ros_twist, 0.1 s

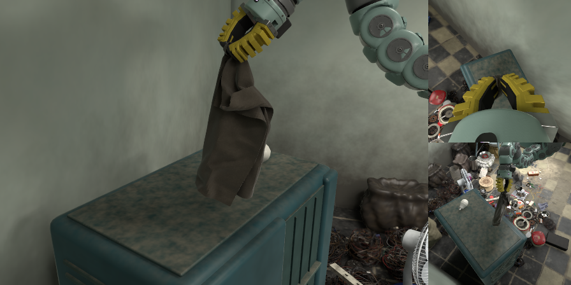R 515 -413 355, 66 -23 -71, 8 -92 38, 4. Camera 867 180 427, -44 -83 -34, -88 47 0

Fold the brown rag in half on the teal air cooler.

twist: {linear: {x: -0.039, y: -0.027, z: -0.014}, angular: {x: 0.24, y: -0.12, z: -0.34}}
gripper: {position: 0.006}
